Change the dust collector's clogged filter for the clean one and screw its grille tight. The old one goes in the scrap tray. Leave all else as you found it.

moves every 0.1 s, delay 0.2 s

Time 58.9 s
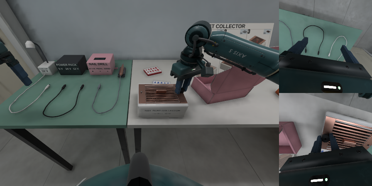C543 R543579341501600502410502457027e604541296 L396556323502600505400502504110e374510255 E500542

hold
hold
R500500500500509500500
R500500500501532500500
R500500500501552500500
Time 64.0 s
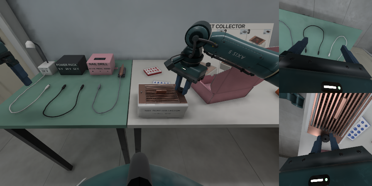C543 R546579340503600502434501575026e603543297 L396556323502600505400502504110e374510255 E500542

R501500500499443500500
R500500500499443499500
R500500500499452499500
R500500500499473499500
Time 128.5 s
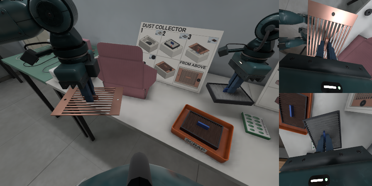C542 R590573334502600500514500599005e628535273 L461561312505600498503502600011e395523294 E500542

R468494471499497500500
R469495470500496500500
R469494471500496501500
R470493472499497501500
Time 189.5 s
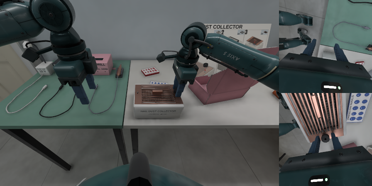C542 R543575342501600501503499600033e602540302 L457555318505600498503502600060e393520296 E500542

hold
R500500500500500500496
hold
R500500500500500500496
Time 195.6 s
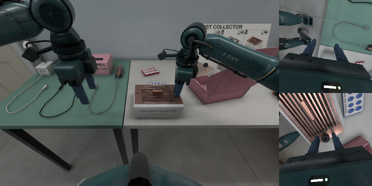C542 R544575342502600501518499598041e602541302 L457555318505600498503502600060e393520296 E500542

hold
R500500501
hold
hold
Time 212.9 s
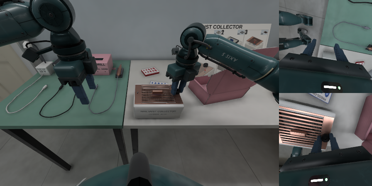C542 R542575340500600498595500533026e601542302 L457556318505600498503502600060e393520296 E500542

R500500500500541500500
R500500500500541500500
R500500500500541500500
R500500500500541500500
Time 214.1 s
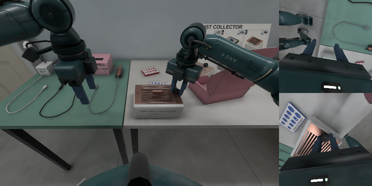C542 R540575340498600499575500433025e601543302 L457556318505600498503502600060e393520296 E500542

hold
hold
hold
hold
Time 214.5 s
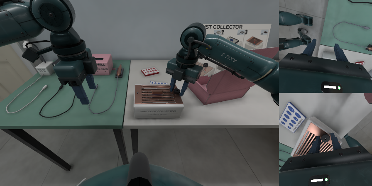C542 R540575340499600499575500434038e601543302 L457556318505600498503502600060e393520296 E500542

hold
R500500500500488500500
R500500500500466500500
R500500500500449500500
R500500500500443500500
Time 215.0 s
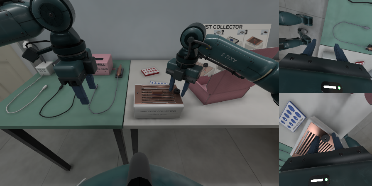C542 R540575340499600499579500439041e601543302 L457556318505600498503502600060e393520296 E500542

R500500500500442500500
R500500500500456500500
R500500500500478500500
hold
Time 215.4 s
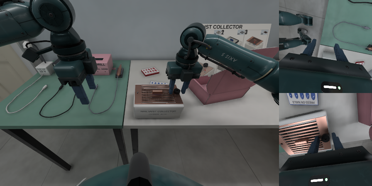C542 R542575340500600498599500512041e601542302 L457556318505600498503502600060e393520296 E500542

hold
hold
hold
R501500501500500500496
hold
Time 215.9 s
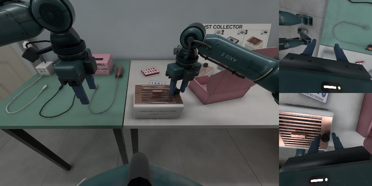C542 R542575340500600498595500531041e601542302 L457556318505600498503502600060e393520296 E500542

R500500500500500500496
hold
R500500500500500500496
R500500500
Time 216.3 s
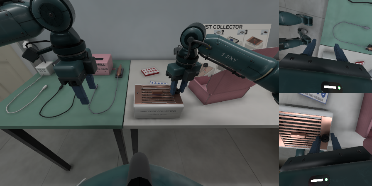C542 R542575340500600498595500531033e601542302 L457556318505600498503502600060e393520296 E500542

R500500500500500500496
hold
R501500500500500500496
hold
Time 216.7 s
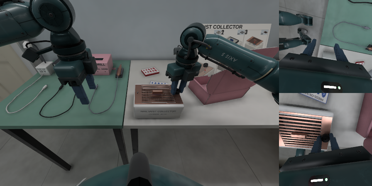C542 R542575340500600498595500532027e601542302 L457556318505600498503502600060e393520296 E500542

R500500500
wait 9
R500500500500503500500
R500500500500507500500
R500500500500510500500
R500500500500510500500
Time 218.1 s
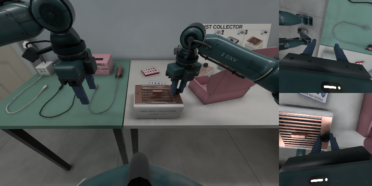C542 R542575340500600498596500529026e601542302 L457556318505600498503502600060e393520296 E500542

R500500500500507500500
R500500500500505500500
R500500500500504500500
R500500500500499500500
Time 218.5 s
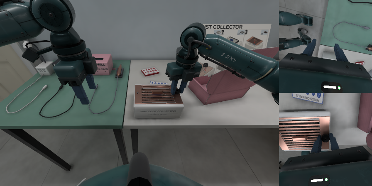C542 R542575340500600498598500518026e601542302 L457556318505600498503502600060e393520296 E500542

hold
hold
hold
hold
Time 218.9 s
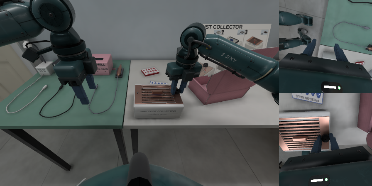C542 R542575340500600498598500518026e601542302 L457556318505600498503502600060e393520296 E500542

R500500500500500500515
hold
hold
hold
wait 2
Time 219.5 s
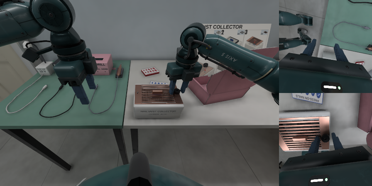C542 R542575340500600498598500518041e601542302 L457556318505600498503502600060e393520296 E500542

R500500500500488500500
R500500500500467500500
R500500500500452500500
R500500500500447500500
R500500500500446500500
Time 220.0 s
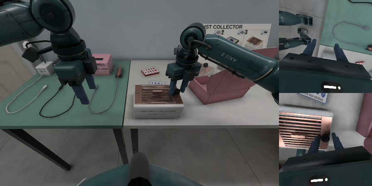C542 R542575340500600498592500539041e601542302 L457556318505600498503502600060e393520296 E500542

R500500500500446500500
R501500500500457500500
R501500500500478500500
R500500500
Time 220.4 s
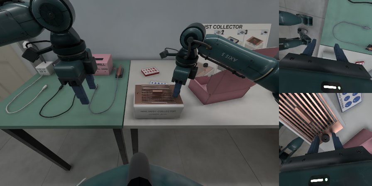C542 R544575341502600499539500592041e601542302 L457556318505600498503502600060e393520296 E500542

hold
hold
hold
R500500500500501500460
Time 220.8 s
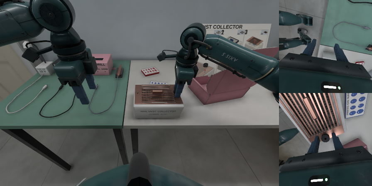C542 R544575342502600499520500598041e601542302 L457556318505600498503502600060e393520296 E500542

hold
R500500500500500500500
hold
hold
hold
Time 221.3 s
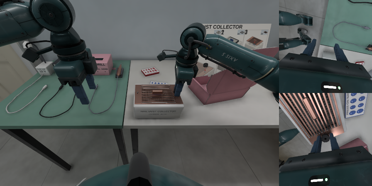C542 R544575342502600499521500598026e601542302 L457556318505600498503502600060e393520296 E500542

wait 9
R500500500500502500500
R500500500500507500500
R500500500500510500500
R500500500500510500500
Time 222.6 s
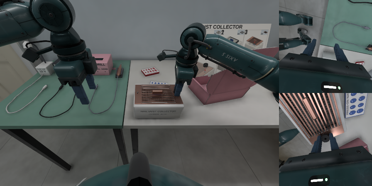C542 R544575342502600499522500597026e601542302 L457556318505600498503502600060e393520296 E500542

R500500500500507500500
R500500500500505500500
R500500500500504500500
R500500500500505500500
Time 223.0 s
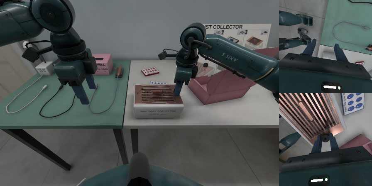C542 R544575342502600499534500594025e601542302 L457556318505600498503502600060e393520296 E500542

R500500500500507500500
R500500500500508500500
R500500500500507500500
R500500500500506500500
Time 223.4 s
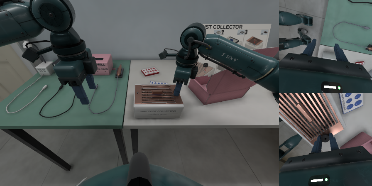C542 R544575341502600499541500591025e601542302 L457556318505600498503502600060e393520296 E500542

R500500500500505500500
R500500500500505500500
R500500500500505500500
R500500500500505500500
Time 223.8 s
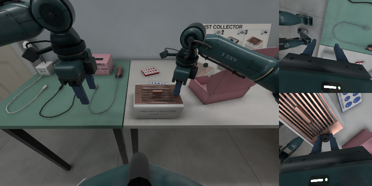C542 R544575341502600499547500588025e601542302 L457556318505600498503502600060e393520296 E500542

R500500500500505500500
R500500500500505500500
R500500500500499500500
R500500500500497500500
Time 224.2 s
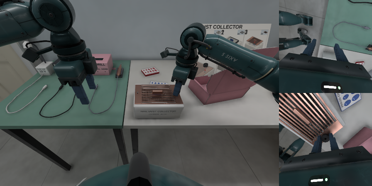C542 R543575341501600499552500585025e601542302 L457556318505600498503502600060e393520296 E500542

hold
hold
hold
R500500500500499500516
hold
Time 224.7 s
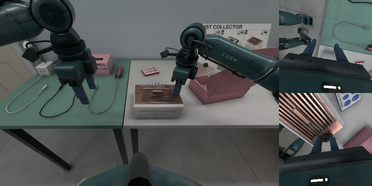C542 R543575341502600499551500586025e601542302 L457556318505600498503502600060e393520296 E500542

hold
hold
hold
hold
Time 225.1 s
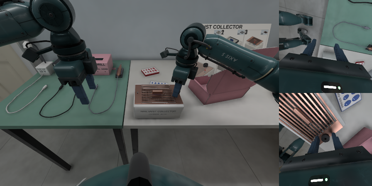C542 R543575341502600499550500586041e601542302 L457556318505600498503502600060e393520296 E500542

R500493500e501491500
R500485500e502481500
R500480500e501477499
R500481498500500500540e501479499
R501484490500500500540e506480495
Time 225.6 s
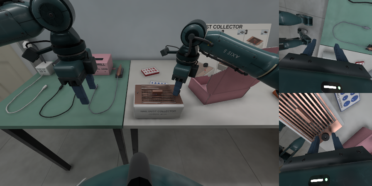C542 R543572341501600499550500586041e601538302 L457556318505600498503502600060e393520296 E500542

R502487482500500500540e509480492
R503488479500500500540e511481490
R504488478500500500540e511482489
R504489477499500500537e510488490
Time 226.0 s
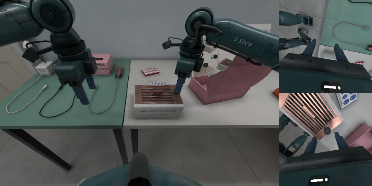C542 R544565337502600499550500586064e604529300 L457556318505600498503502600060e393520296 E500542

R503488478e509491491
R502487478500500500500e508489491
R502488478e508485489
R502489477e509488489
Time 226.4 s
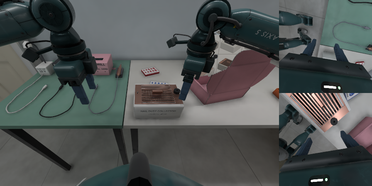C542 R545560328502600499550501586100e608523296 L457555318505600498503502600060e393520296 E500542

R503488477
R503488477
R503489479
R502493487
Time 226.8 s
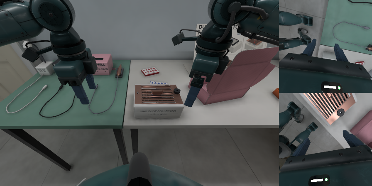C542 R546555318502600499550500586110e611519292 L457555318505600498503502600060e393520296 E500542

hold
hold
hold
hold
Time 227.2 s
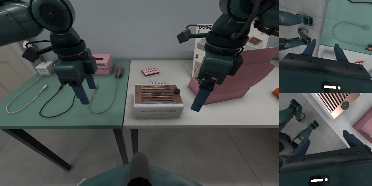C542 R547552312502600499550500586110e613517290 L457556318505600498503502600060e393520296 E500542

hold
hold
hold
hold
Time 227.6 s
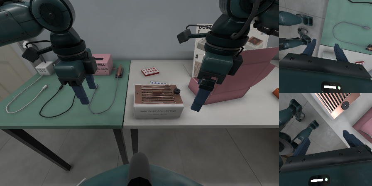C542 R547552312502600499550500586110e613517290 L457556318505600498503502600060e393520296 E500542

hold
hold
hold
hold
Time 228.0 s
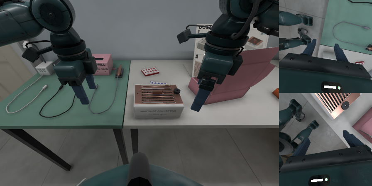C542 R547552312502600499550500586110e613517290 L457556318505600498503502600060e393520296 E500542

done
